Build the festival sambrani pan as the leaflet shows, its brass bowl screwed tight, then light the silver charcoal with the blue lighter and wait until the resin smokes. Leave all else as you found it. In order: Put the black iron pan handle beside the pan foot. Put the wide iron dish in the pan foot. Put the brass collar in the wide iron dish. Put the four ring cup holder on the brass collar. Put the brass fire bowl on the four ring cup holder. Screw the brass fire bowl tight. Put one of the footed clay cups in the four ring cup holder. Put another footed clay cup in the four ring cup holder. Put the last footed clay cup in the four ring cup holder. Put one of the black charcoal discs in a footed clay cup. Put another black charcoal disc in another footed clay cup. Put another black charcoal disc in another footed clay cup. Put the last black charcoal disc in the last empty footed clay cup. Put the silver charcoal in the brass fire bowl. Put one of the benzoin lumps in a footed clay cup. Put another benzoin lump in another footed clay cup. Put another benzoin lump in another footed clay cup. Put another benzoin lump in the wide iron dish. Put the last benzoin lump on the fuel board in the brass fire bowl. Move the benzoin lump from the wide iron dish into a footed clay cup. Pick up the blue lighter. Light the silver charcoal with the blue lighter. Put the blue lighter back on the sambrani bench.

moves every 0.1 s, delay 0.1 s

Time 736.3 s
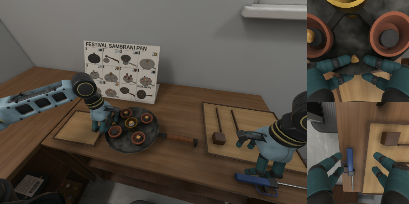C545 R575598286500600501517499599065t519459632i519541631m481541631r481459631e625561231 L453614326517598496468502405022t519518608i519480608m481484608r481515608e383561281 E512545

hold
hold
L500500500500497500500
L500500500500494500500
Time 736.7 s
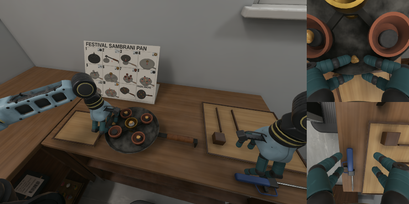C545 R575598286500600501517499599065t519459632i519541631m481541631r481459631e625561231 L453614326517598496469502405022t519518608i519480608m481484608r481515608e383561281 E512545

L500500501500491500500
L500500502500490500500
L499500502500490500500
L499500501500492500500
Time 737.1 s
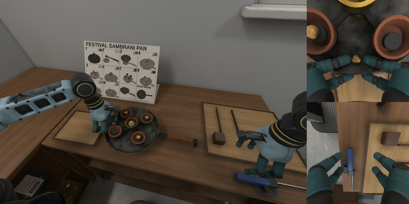C545 R575598286500600501517499599065t519459632i519541631m481541631r481459631e625561231 L453614327517598497478501403021t519518608i519480608m481484608r481515608e383561281 E512545

hold
hold
L500500500
hold
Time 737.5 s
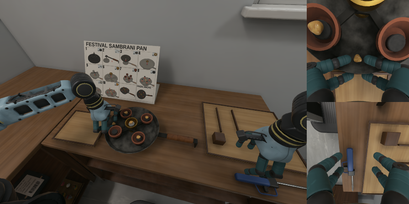C545 R575598286500600501517499599065t519459632i519541631m481541631r481459631e625561231 L453614327517598498483501401022t519518608i519480608m481484608r481515608e383561281 E512545

hold
hold
Lm500501500r500499500
hold
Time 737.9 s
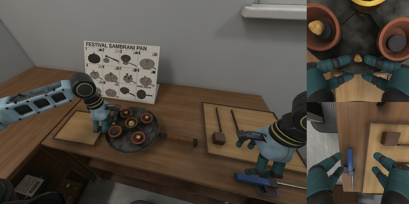C545 R575598286500600501517499599065t519459632i519541631m481541631r481459631e625561231 L453614327517598498483501401022t519518608i519480608m481485608r481515608e383561281 E512545

hold
Lt500499500
hold
hold
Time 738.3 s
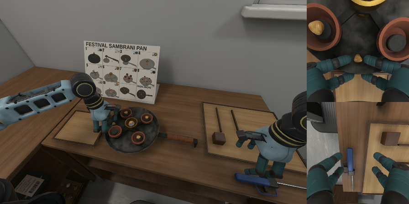C545 R575598286500600501517499599065t519459632i519541631m481541631r481459631e625561231 L453614327517598498483501401021t519518608i519480608m481485608r481515608e383561281 E512545

Lm500501500r500499500
hold
hold
L500499500500502500500i500501500
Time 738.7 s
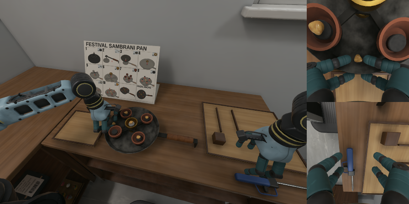C545 R575598286500600501517499599065t519459632i519541631m481541631r481459631e625561231 L453614327517598498483501401020t519517608i519480608m481486608r481514608e383561281 E512545

L500500500500504500500
L501500501500507500500
L501499501501509500500
L502500501501509500500
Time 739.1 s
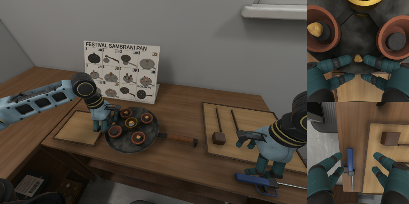C545 R575598286500600501517499599065t519459632i519541631m481541631r481459631e625561231 L453614327517598497478501402020t519517608i519481608m481486608r481514608e383561281 E512545

L502500501500509500500
L501500501500510500500
L499499499500498500500
hold
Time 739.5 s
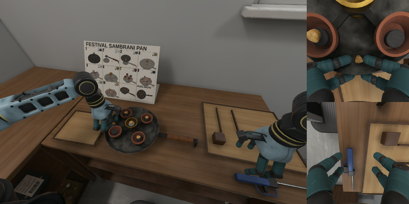C545 R575598286500600501517499599065t519459632i519541631m481541631r481459631e625561231 L453614328517598496468502405019t519517608i519481608m481486608r481514608e384562282 E512545

hold
hold
L500500499
hold
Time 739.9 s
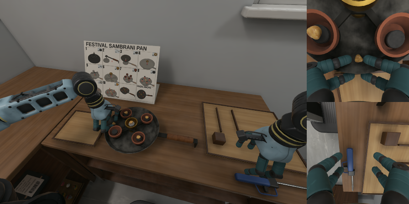C545 R575598286500600501517499599065t519459632i519541631m481541631r481459631e625561231 L453614328517598497473502404020t519517608i519481608m481486608r481514608e384562282 E512545

Lt500498501i500501501m500502501r500498501
Lt500496501i500504501m500504501r500496501
Lt500496501m500504501r500496501
Lt500495500i500505500m500505500r500495500
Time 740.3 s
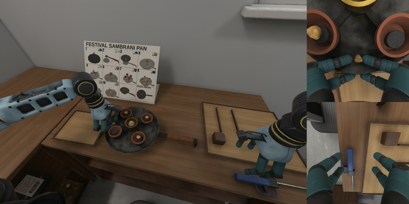C545 R575598286500600501517499599065t519459632i519541631m481541631r481459631e625561231 L453614328517598497473502404015t519514609i519483609m481488609r481511609e384562282 E512545

L500500499500498500500t500495500i500505500m500505500r500495500
L500500498500496500500t500499500i500505500m500505500r500495500
L499500497500493500500i500501499m500501499r500499499
L499500497500492500500t500500499
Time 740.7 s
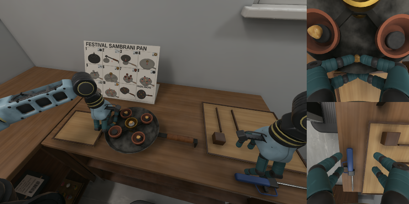C545 R575598286500600501517499599065t519459632i519541631m481541631r481459631e625561231 L453614328517598497476502403008t519511609i519487609m481493610r481507610e383562281 E512545

L499500498500492500500
L499499498500493500500
hold
hold
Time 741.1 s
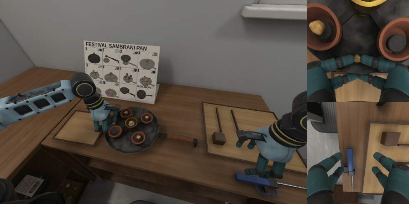C545 R575598286500600501517499599065t519459632i519541631m481541631r481459631e625561231 L453614327518598499484501401009t519511609i519486609m481493609r481507609e383561280 E512545

hold
hold
Li500502499
Lt500498499m500501499r500499499
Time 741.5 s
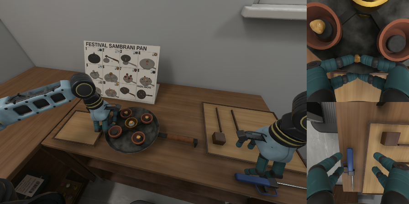C545 R575598286500600501517499599065t519459632i519541631m481541631r481459631e625561231 L453614327517598499485501401009t519511609i519486609m481493608r481507608e383561280 E512545

hold
hold
Li500502499
Lm500501499r500499499
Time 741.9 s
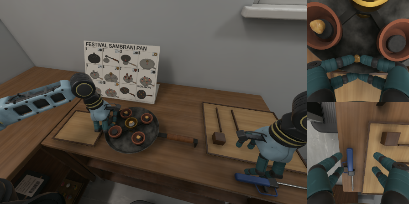C545 R575598286500600501517499599065t519459632i519541631m481541631r481459631e625561231 L453614327517598499485501401008t519511609i519486609m481493608r481507608e383561280 E512545

hold
hold
hold
hold
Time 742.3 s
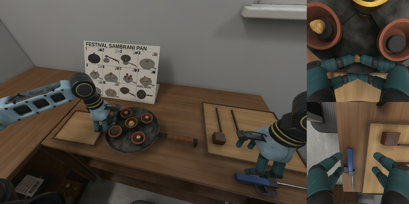C545 R575598286500600501517499599065t519459632i519541631m481541631r481459631e625561231 L453614327517598499485501401008t519511609i519486609m481493608r481507608e383561280 E512545

hold
hold
L500498500500501500500
L500496500500502500500
